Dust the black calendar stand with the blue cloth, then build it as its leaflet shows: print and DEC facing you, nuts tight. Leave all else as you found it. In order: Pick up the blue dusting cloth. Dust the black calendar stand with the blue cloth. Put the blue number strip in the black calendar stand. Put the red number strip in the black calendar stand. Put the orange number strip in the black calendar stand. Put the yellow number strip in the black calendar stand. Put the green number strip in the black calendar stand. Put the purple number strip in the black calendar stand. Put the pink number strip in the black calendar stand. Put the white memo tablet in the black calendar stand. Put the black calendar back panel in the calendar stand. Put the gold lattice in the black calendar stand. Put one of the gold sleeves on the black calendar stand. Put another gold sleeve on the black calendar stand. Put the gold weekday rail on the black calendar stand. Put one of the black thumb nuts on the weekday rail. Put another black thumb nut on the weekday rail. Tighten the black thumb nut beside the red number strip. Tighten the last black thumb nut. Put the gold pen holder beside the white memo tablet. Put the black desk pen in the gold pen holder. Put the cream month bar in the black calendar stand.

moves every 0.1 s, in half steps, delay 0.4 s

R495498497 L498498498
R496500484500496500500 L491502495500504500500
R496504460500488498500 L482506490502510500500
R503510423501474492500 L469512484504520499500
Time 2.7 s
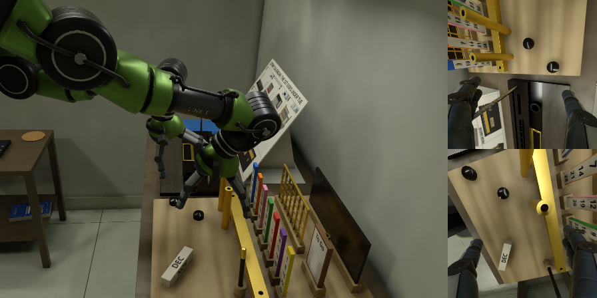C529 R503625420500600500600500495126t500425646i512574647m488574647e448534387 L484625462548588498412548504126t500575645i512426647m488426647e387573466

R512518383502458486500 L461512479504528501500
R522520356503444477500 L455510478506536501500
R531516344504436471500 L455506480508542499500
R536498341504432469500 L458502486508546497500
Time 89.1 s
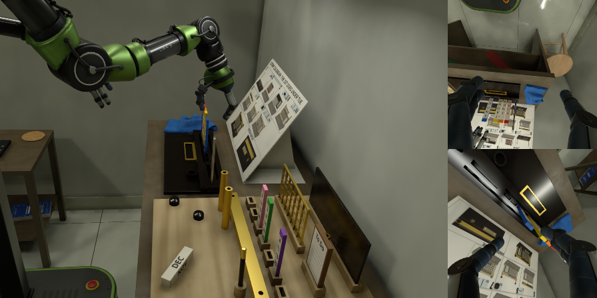C529 R501607512494596529414481548067t500461646i512538647m488553647e427558447 L411613545547588507485501599126t500572646i512429647m488429647e306540504

R560494326510496517500m500492500
R560500326508498515500
R560506326508498513500
R558510326505498509500
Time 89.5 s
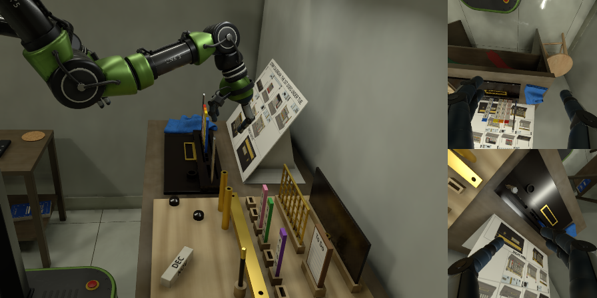C529 R512604482488594532415474545062t500461646i512538647m488543647e429563432 L411613545547588507485501599126t500572646i512429647m488429647e306540504

R558512326503500508500
R559514328501500506500
R557518330501500504500
R549522350
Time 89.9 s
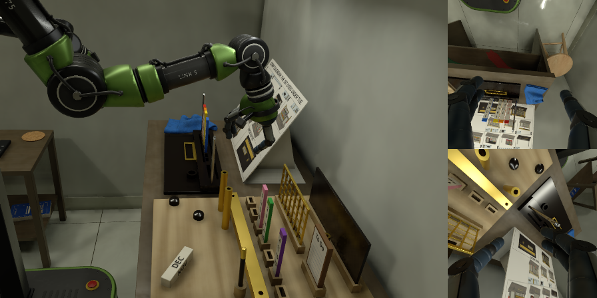C529 R521605459481591536416466542060t500461646i512538647m488538647e434562424 L411613544547588507485501599126t500572646i512429647m488429647e306540504

R539528377500500502500
R525526418
R514516454
hold
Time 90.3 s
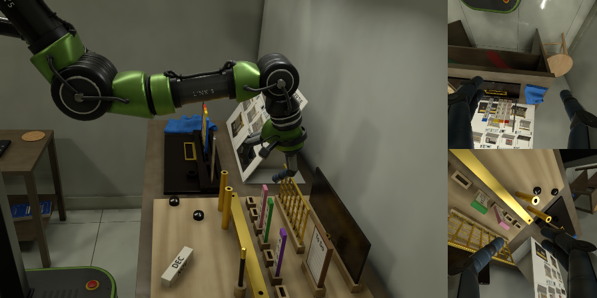C529 R530607432477590537417462542060t500461646i512538647m488538647e441559415 L411613544547588507485501599126t500572646i512429647m488429647e306540504

hold
hold
hold
hold
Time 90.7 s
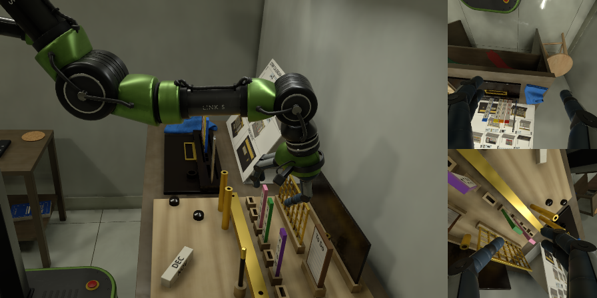C529 R535611419476590537418461541060t500461646i512538647m488538647e447555409 L411613544547588507485500599126t500572646i512429647m488429647e306540504

hold
hold
R497498505
hold
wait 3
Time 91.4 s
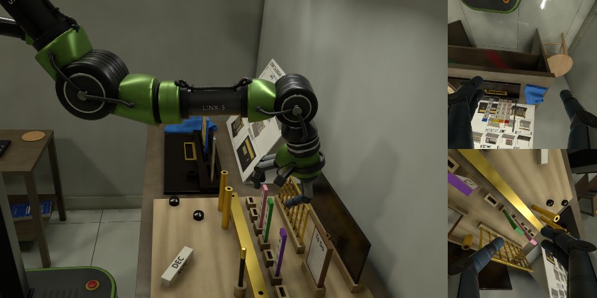C529 R535611418477590537418461542060t500461646i512538647m488538647e447555409 L411613544547588507485500599126t500572646i512429647m488429647e306540504

R498514500
R498530500
R498540500
R498538500
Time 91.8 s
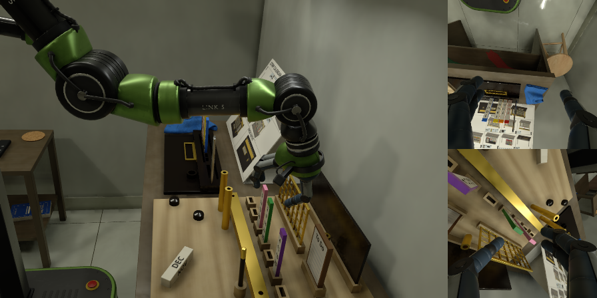C529 R535611419477590537418461542060t500461646i512538647m488538647e447555409 L411613544547588507485500599126t500572646i512429647m488429647e306540504

R498526500
hold
hold
hold
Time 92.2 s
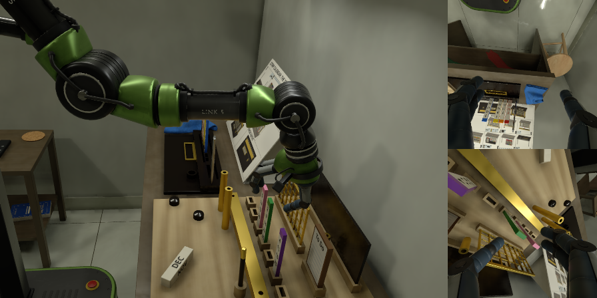C529 R535616419476590537418461541060t500461646i512538647m488538647e447555409 L411613544547588507485500599126t500572646i512429647m488429647e306540504

hold
hold
Rt500519500i500483500
Rt500520501i500485501
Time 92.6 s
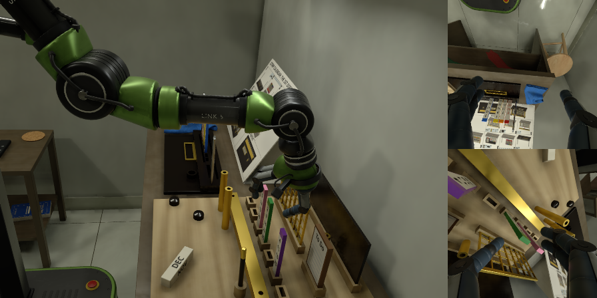C529 R535618419477590537418461542060t500461646i512538647m488538647e447555409 L411613544547588507485500599126t500572646i512429647m488429647e306540504

Rt500520500i500484500
Rt500520498i500484499
Ri500483498
Ri500484497
hold
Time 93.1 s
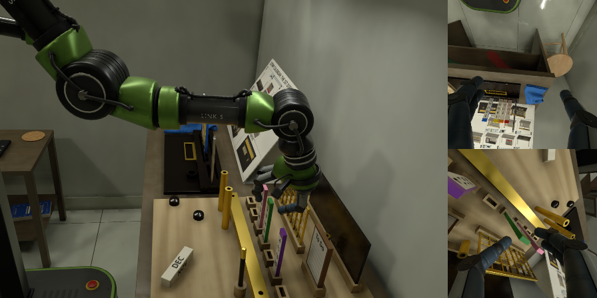C529 R535618419477590537418461542038t500477647i512526648m488538647e447555409 L411613544547588507485500599126t500572646i512429647m488429647e306540504

Rt500504499i500489496
R498500500t500506498i500484494
Rt500509496i500481491
Rt500511495i500480490
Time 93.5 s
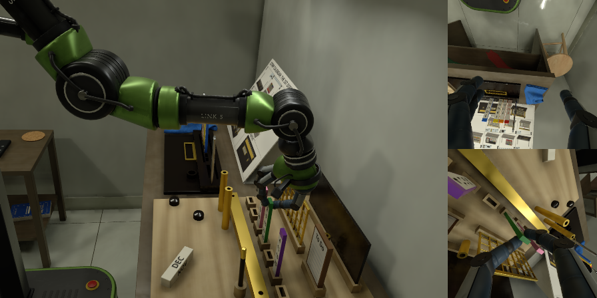C529 R535618419477590537418461542016t500492645i512510646m488538647e447555409 L411613544547588507485500599126t500572646i512429647m488429647e306540504

Rt500513494i500479489
Rt500514493
hold
R498494500
R498472500
R501446504
R519426524494502501500
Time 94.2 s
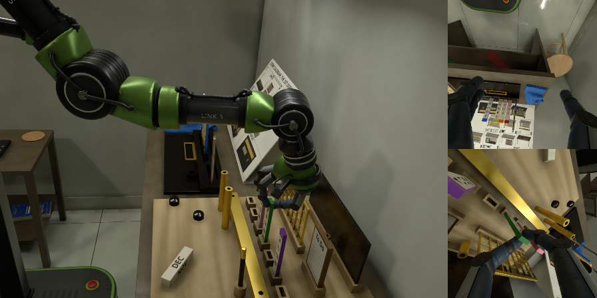C529 R535618419477590537418461542014t500492645i512508646m488538647e447555409 L411613544547588507485500599126t500572646i512429647m488429647e306540504

R538418551490502499500
R547424592486502498500
R540438628483502496500
R511452650487502496500
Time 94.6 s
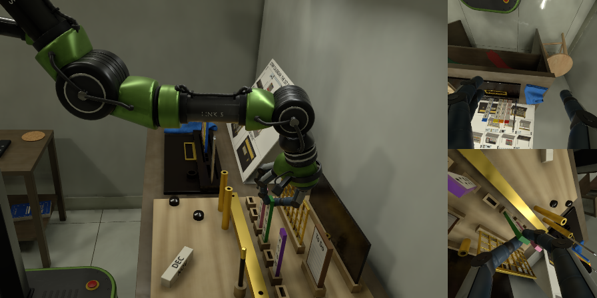C529 R535615419477590537418461542013t500493645i512508646m488538647e447555409 L411613544547588507485500599126t500572646i512429647m488429647e306540504

R478462659493502493500
R450470659499502494500
R433478657503502494500
R431484657507502495500
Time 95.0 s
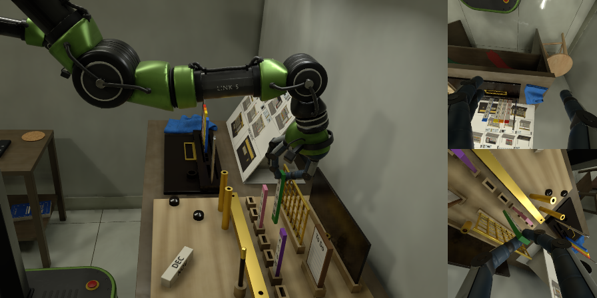C529 R541604430478592531418465545013t500493645i512508646m488538647e453550415 L411613544547588507485500599126t500572646i512429647m488429647e306540504

R435490657508502497500
R446496661510502501500
R454502664508502503500
R465506667508502503500
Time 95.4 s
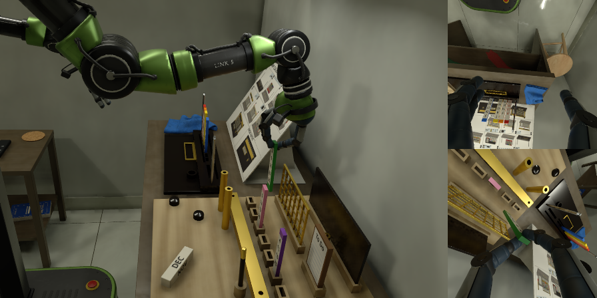C529 R536599455481594529417469547013t500493645i512508646m488538647e449552426 L411613545547588507485500599126t500572646i512429647m488429647e306540504

R469510668508502503500
R465514667509502505500
R456518662507502505500
R430522645507500505500
